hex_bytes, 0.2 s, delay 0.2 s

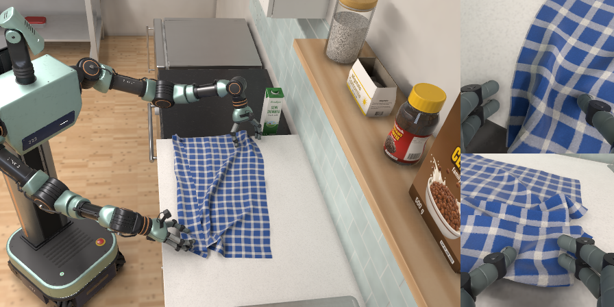R -32 1265 932, 86 49 15, 27 -18 -95, 45, tips 0 -32 145, 12 30 146, -12 31 146. L 185 1265 1449, 28 89 -37, -86 6 -50, 87, tips 0 54 145, 12 -50 147, -12 -50 146. Camera 2194, 6 68 73, 100 -9 0

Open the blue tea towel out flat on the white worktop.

800800800800800800A478008008008008008008008008008127E58007DC80480E5C3800800800800800800800800800
